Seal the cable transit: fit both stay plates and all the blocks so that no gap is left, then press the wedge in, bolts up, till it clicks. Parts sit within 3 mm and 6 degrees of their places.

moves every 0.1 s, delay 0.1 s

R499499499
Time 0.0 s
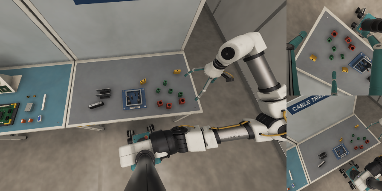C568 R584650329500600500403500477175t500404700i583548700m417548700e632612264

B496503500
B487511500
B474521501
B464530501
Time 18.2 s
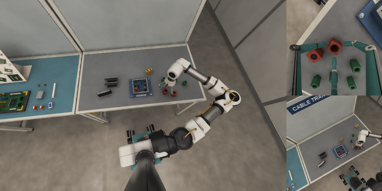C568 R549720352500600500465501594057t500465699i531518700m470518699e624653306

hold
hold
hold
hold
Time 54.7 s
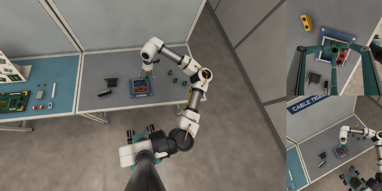C568 R501697369500600500493500400029t500481699i519510699m480510700e580643340

R449502484500485500500
R459504486500489500500e468500509
R469505489e476499506
R480504492
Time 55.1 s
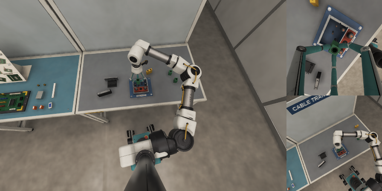C568 R485698365500600499509499400029t500481699i519510699m481510700e568642344

R489502496501499501500
hold
Ri491499498
hold
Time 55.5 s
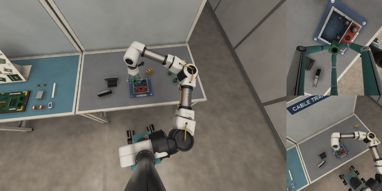C568 R481699364500600500511500401029t500481699i519510699m481510700e566642344

hold
hold
Rt500500501
R500499498
Rt500502499i494497498m507497498
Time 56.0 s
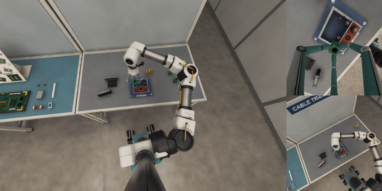C568 R481699364500600500511500401029t500481699i519510699m480510700e567642344

Rt500501499m506498499
Rm506498498
Ri494499499
Rt500502500i493499499m507498498
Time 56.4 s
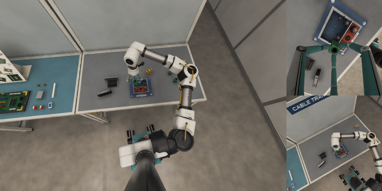C568 R481699364500600500511500401029t500481699i519509699m480510700e567642344

Ri493499498
R499499498
R499501498501501500500
R499503498502501500500
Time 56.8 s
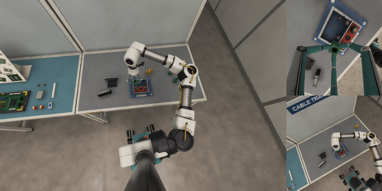C568 R481699363500600500511500401029t500481699i519510699m480510699e567642344

R499506499
R499508499
R499510499
R500511499
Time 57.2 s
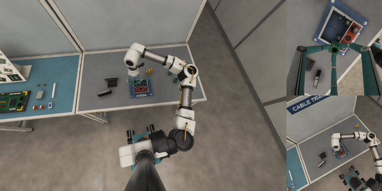C568 R481701364499600502510502401029t500481699i519510699m480510699e567643344

R500512499
R500512499
R499512499
R499511498i492499498
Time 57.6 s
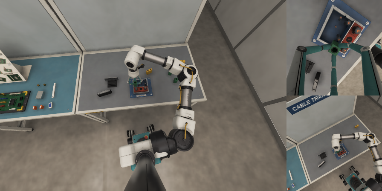C568 R481706364500600502510502401029t500481699i519510699m480510699e568646344

R500511498
R500511498
R500512498
R499513499m508499498
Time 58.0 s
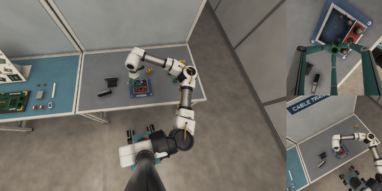C568 R481710363499600502510502401029t500481699i519510699m480510699e568648344

R499514499
R498512499
hold
R499502498
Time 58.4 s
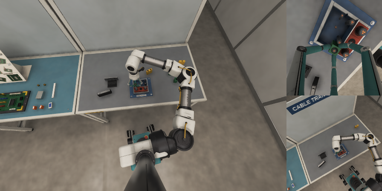C568 R481715364499600502510502401029t500481699i519510699m480510699e568650344

hold
Rt500501499
hold
Rt500501500i494499499m506499499
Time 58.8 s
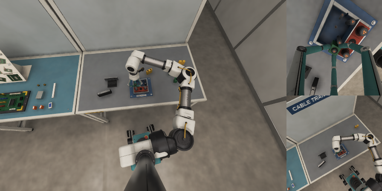C568 R481715363499600502510502401029t500481699i519510699m480510699e568650344

Ri498500500m502500500
R499498499t500500501i501500500m499500500
R499497499t500499500i501501500m499501500
R499495499t500498500i502501500m499501500
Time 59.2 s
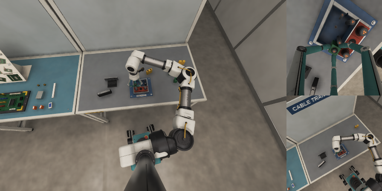C568 R481715363499600502510502401031t500480699i520510699m479510700e568650344

R499488499t500497500i502502500m498502500
R502480499t500493500i504503500m496503500
R513473501500502500500m497503500
R528470504500504500500t500495500i502502500
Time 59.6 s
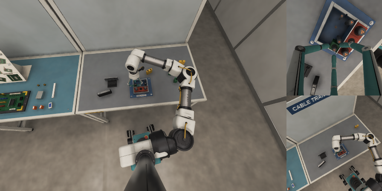C568 R482710364500600502510502400041t500474699i524513700m476513700e569647344

R546477507500505500500
R558487509500506500500
R564496510499506500500
R566499511499506500500
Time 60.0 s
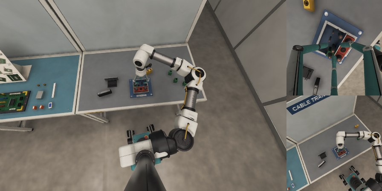C568 R500704367499600502503502400043t500472699i524514700m475514700e584646339

R566499511499506500500
R566498511500506499500e549500472
R566498511500506499500
R566498511500507499500
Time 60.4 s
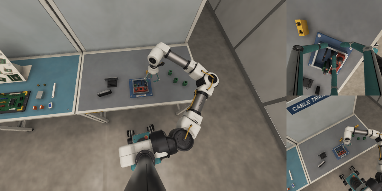C568 R522704371499600501496501400043t500472699i524514700m475514700e600646330

R566499511499507499500
R566499511499507499500
R566499511500506499500
R566499511500506499500
